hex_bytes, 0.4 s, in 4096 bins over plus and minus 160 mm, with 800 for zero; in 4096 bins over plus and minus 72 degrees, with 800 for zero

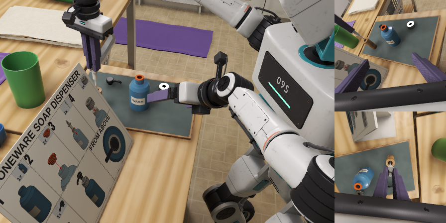R -186 620 844, 0 100 0, -87 0 50, 12. L 46 629 707, -48 66 58, 88 37 30, 115. Base. Camera 810, 4 69 73, 100 -6 0

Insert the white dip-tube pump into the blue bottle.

70A6EB52C800800800FF0900852A3784E8DA6762CD800800800
